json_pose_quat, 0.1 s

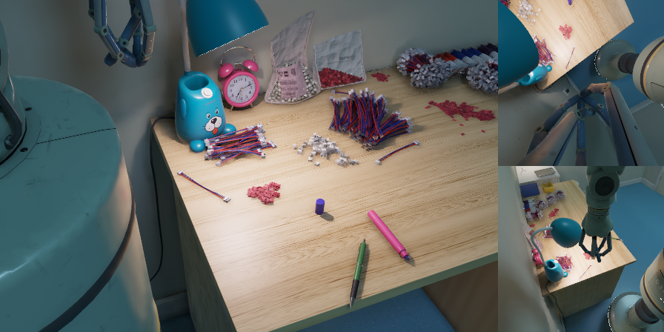R 323 -210 288, 0 0 -100, 0 100 0, 25, tips 0 41 183, 7 -2 189, 5 6 190, -5 6 190, -7 -2 189. Camera -365 -125 634, 72 -27 -63, -36 -93 0
{"arm": {"position": [0.323, -0.210, 0.288], "rotation": [0.000, 0.000, -1.000, 0.000], "gripper": 0.025, "thumb": [0.000, 0.041, 0.183], "index": [0.007, -0.002, 0.189], "middle": [0.005, 0.006, 0.190], "ring": [-0.005, 0.006, 0.190], "little": [-0.007, -0.002, 0.189]}}

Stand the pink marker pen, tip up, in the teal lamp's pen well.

{"arm": {"gripper": 0.008, "thumb": [0.000, 0.005, 0.192], "index": [0.015, -0.005, 0.134], "middle": [0.010, 0.012, 0.134], "ring": [-0.010, 0.012, 0.134], "little": [-0.015, -0.005, 0.134]}}
